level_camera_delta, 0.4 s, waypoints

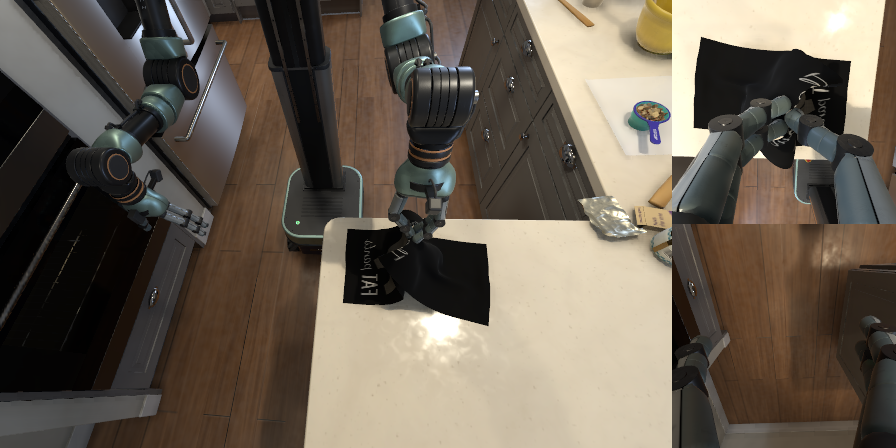R -459 623 345, 0 100 0, 100 0 -6, 126, tips 0 -75 146, 12 74 147, -12 74 147. L 101 489 243, -2 95 -32, -100 0 8, 0, tips 0 10 146, 12 -2 148, -12 -4 146. Camera 1586, -8 88 47, 100 9 0

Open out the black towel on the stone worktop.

R500500500500500500500 L439427503483500501500t500495498i500505498m500502499
